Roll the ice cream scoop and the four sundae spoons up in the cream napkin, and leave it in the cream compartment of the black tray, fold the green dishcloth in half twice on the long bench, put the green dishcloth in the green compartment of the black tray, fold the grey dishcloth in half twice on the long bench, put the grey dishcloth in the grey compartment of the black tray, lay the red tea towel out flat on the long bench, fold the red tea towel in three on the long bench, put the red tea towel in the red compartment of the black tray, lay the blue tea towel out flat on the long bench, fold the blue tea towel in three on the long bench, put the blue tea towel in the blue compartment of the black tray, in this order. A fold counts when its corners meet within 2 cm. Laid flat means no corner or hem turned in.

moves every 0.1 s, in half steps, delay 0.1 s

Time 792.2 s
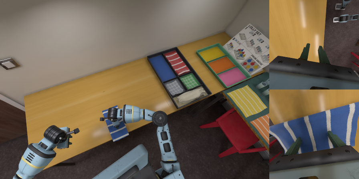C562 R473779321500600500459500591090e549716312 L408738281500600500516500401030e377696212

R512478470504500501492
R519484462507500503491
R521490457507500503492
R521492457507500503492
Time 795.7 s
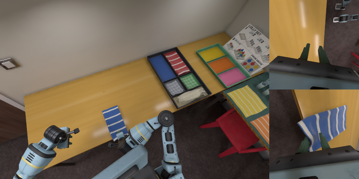C562 R483776298478583551466444576035e556705310 L408738281500600500516500401030e377696212

R501504496500500500492
R503504497
R503506497500500500491
R501506496
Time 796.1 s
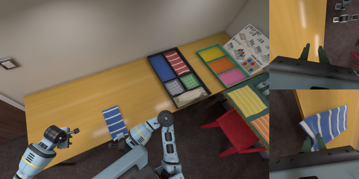C562 R483776297478583551466444576021e556706310 L408738281500600500516500401030e377696212

R502504494500500500496
R502502494
R502502494500500500497
R502504494
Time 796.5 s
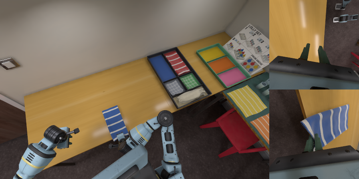C562 R484777296478583551466444576007e556706310 L408738281500600500516500401030e377696212

R504504495500500500497
hold
hold
hold
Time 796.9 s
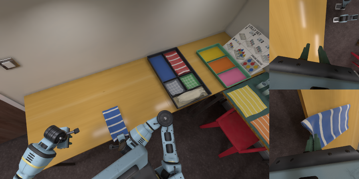C562 R484778296478583551466444576003e555707310 L408738281500600500516500401030e377696212

R498488506
R495474513
R491462522
R488454530
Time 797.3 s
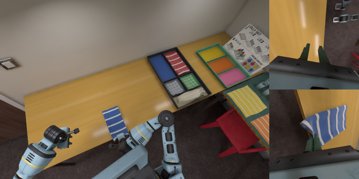C562 R484774297478583551466444576003e556705310 L408738281500600500516500401030e377696212

R485448533e518468492
R484450535
R483452534499500502500
R483454534497500501500
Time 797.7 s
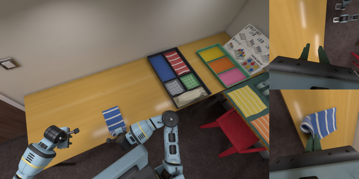C562 R480764304478583551466445576003e560700308 L408738281500600500516500401030e377696212

R481454538498500499500
R480454540
R483452538498500499500
R484448537
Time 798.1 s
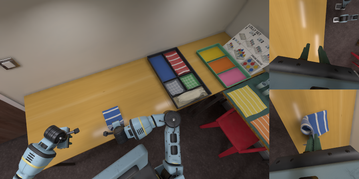C562 R476753313478584549466446577003e562697307 L408738281500600500516500401030e377696212

R486450537
R486452535500500500500e495480492
R486452535498500499500
R487452534
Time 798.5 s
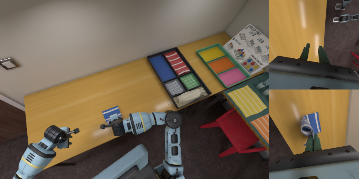C562 R473742321478585548465447577003e561694306 L408738281500600500516500401030e377696212

R488452532
R486448531500500500500
R484446535498500499500
R486448537
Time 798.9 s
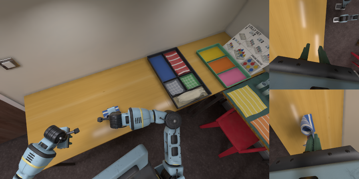C562 R470731328479585547465448578003e559691305 L408738281500600500516500401030e377696212

R486452537
R484452535500500500500
R488448530
R497444525
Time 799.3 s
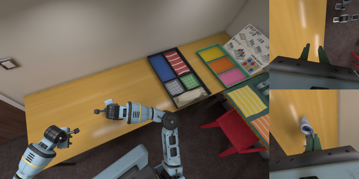C562 R467721336479586546465449579003e554688303 L408738281500600500516500401030e377696212

R504442517e486488492
R510442513e490492494
R513440510
R515438506502502501500
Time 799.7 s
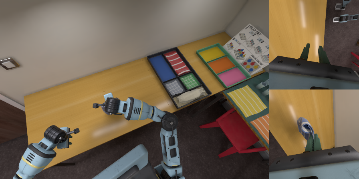C562 R468708339479586546465449578003e552686301 L408738281500600500516500401030e377696212

R512438507
R509440510502500501500
R510440508
R511442504504500501500
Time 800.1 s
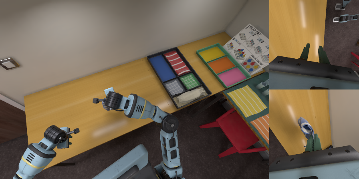C562 R471695341479585547465448578003e550681298 L408738281500600500516500401030e377696212

R509452504
R507468503
R503484503
R499494502
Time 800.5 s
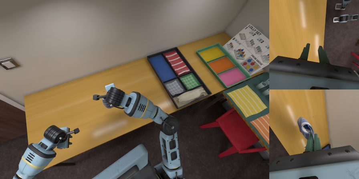C562 R473686342478585549466447577003e549677295 L408738281500600500516500401030e377696212

hold
hold
hold
hold
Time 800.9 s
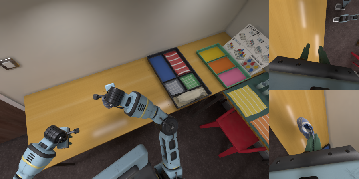C562 R472685342478585549466447577003e548677295 L408738281500600500516500401030e377696212

hold
B501499500
B502497500
B503494500
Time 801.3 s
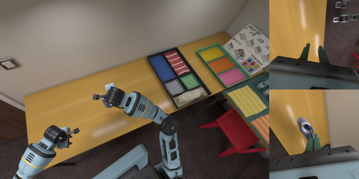C562 R472685342478585549466447577003e548677295 L408738281500600500516500401030e377696212

B504491500
B505489500
B506487500
B507484500
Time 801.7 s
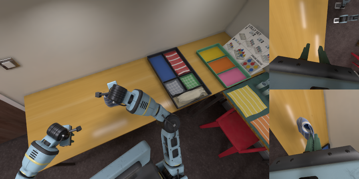C562 R475685345478585549466447577003e551677298 L411738285500600500516500401030e380696215

B508482500
B509480500
B509477500
B510475500
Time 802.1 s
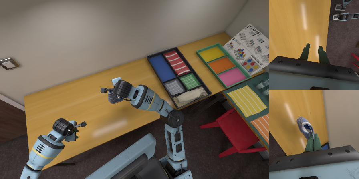C562 R481685352478585549466447577003e556677304 L417738291500600500516500401030e385696221

B512474500
B513472500
B513470501
B514468501
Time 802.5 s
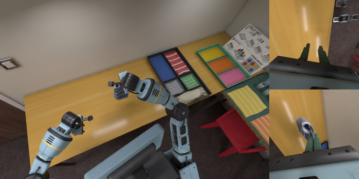C562 R490685362478585549466447577003e565677314 L425738301500600500516500401030e394696230

B515467500
B515465500
B516464500
B516463500
